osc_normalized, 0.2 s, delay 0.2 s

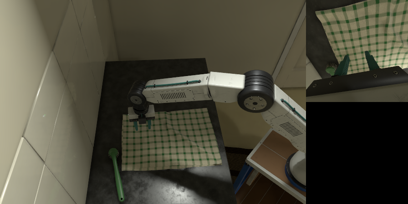R 599 -678 90, 3 4 -100, -77 63 0, 48. Camera 1033 -153 1096, -44 -46 -77, -69 72 -3

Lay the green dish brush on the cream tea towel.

[0.209, 0.058, 0.011, -0.022, 0.016, 0.039, 0.13]
